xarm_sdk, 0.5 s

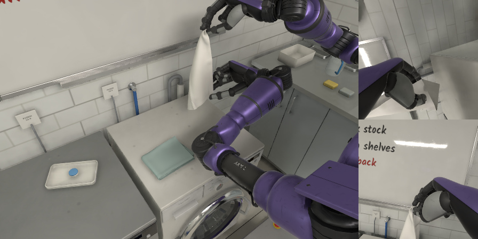R 842 72 479, 45 50 -74, 89 -15 44, 0, tips 27 74 215, 42 99 219, 10 100 218, -17 75 98, -38 73 89. L 807 43 165, 38 82 -42, -91 42 0, 45, tips 26 -46 218, 41 -117 220, 11 -117 219, -17 -70 116, -37 -68 104. Camera 60 766 898, 61 -43 -67, -57 -82 1
right.set_servo_cartesian([841.6, 72.0, 479.1, 149.3, -31.0, 97.1])
right.set_gripper_position(0)
right.move_thumb(27.2, 74.4, 214.7)
right.move_index(41.5, 99.1, 218.6)
right.move_middle(10.1, 99.5, 218.3)
right.move_ring(-17.3, 75.3, 97.9)
right.move_little(-38.4, 73.0, 88.8)
left.set_servo_cartesian([807.5, 42.8, 165.4, 179.5, 65.1, -115.4])
left.set_gripper_position(226)
left.move_thumb(26.2, -46.4, 217.7)
left.move_index(41.2, -117.3, 219.5)
left.move_middle(10.8, -117.1, 219.3)
left.move_ring(-17.0, -70.4, 115.6)
left.move_little(-37.0, -68.4, 104.4)

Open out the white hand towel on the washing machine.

right.set_servo_cartesian([841.5, 72.1, 479.2, 149.3, -31.0, 97.1])
right.move_thumb(30.3, 99.9, 204.4)
right.move_index(38.5, 84.3, 212.7)
right.move_middle(9.5, 84.5, 211.2)
right.move_ring(-17.5, 75.7, 97.4)
right.move_little(-37.2, 72.2, 89.5)
left.set_gripper_position(163)
left.move_thumb(26.2, -52.5, 217.3)
left.move_index(41.3, -111.2, 218.4)
left.move_middle(10.8, -110.8, 219.5)
left.move_ring(-17.1, -70.2, 115.5)
left.move_little(-37.4, -68.4, 104.8)
